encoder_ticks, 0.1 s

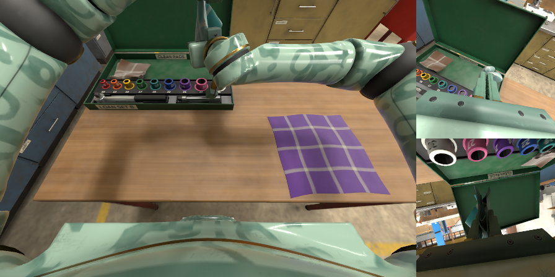R joints 101 21 -88 114 45 -95 113, 612 10 173, 92 24 -31, -25 97 0, 14. L joints 111 4 -72 87 91 -140 -47, 631 11 275, 80 21 -56, 25 -97 -1, 4. Torso joints 219. Base. Head 0 60. Camera 186 0 385, 50 0 -87, 0 -100 0
3192,2292,1042,3348,2557,971,3336,14,3309,2091,1234,3037,3086,452,1512,4,219,0,0,2048,2047,2733

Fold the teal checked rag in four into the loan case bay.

3192,2294,1047,3364,2569,951,3343,14,3309,2091,1234,3038,3086,452,1512,0,219,0,0,2048,2047,2733
